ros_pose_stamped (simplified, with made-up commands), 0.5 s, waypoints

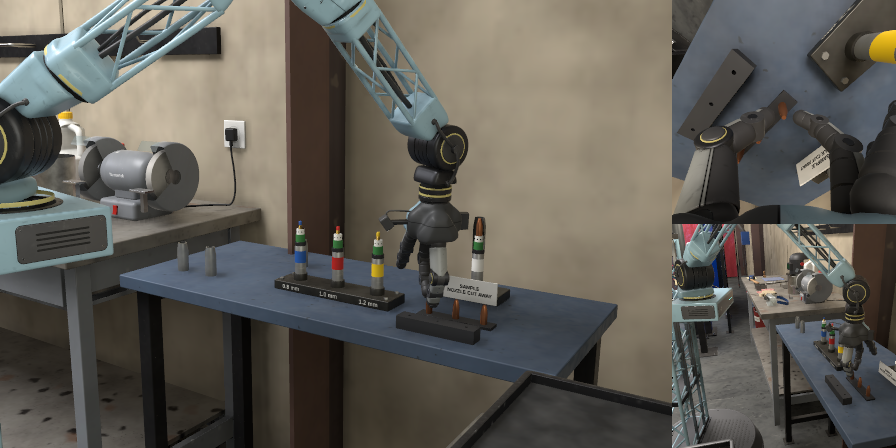R 688 -355 51, 4 6 -100, 60 79 7, 23, tips 0 -24 176, 30 125 157, 0 22 178, -30 124 157. Camera -339 -1160 449, 68 70 -20, 72 -69 0
pose: {position: {x: 0.6884, y: -0.3552, z: 0.0511}, orientation: {x: 0.320, y: 0.947, z: 0.034, w: 0.012}}
gripper: {position: 0.0231}
thumb: {thumb_x: 0.0000, thumb_y: -0.0244, thumb_z: 0.1758}
index: {index_x: 0.0303, index_y: 0.1246, index_z: 0.1569}
middle: {middle_x: 0.0000, middle_y: 0.0220, middle_z: 0.1780}
ring: {ring_x: -0.0303, ring_y: 0.1241, ring_z: 0.1572}

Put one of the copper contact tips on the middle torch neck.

pose: {position: {x: 0.6886, y: -0.3547, z: 0.0378}, orientation: {x: 0.320, y: 0.947, z: 0.038, w: 0.014}}
gripper: {position: 0.0100}
thumb: {thumb_x: 0.0000, thumb_y: -0.0175, thumb_z: 0.1756}
index: {index_x: 0.0303, index_y: 0.1247, index_z: 0.1569}
middle: {middle_x: 0.0000, middle_y: 0.0150, middle_z: 0.1776}
ring: {ring_x: -0.0303, ring_y: 0.1251, ring_z: 0.1572}
